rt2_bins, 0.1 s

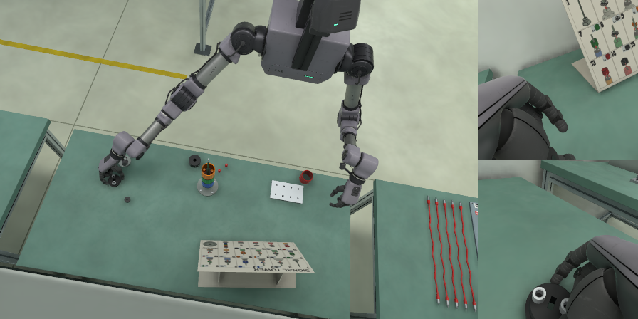R 511 -708 13, 33 18 -93, 40 -92 -3, 38, tips 16 7 124, 23 77 126, 5 43 74, -11 40 66, -27 38 59. L 470 278 160, -1 -30 -95, -99 -10 4, 14, tips 15 -26 125, 22 -67 126, 5 -43 74, -11 -40 66, -27 -37 59. Base. Camera 954 -193 1452, -42 3 -91, -15 98 10

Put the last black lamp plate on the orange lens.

0 128 128 128 128 128 128 197 129 134 128 127 121 127 128 128 127 128 128 126 128 128 127 128 128 128 128 128 128 217 128 128 128 128 128 128 128 128 128 128 128 128 128 128 128 128 128 128
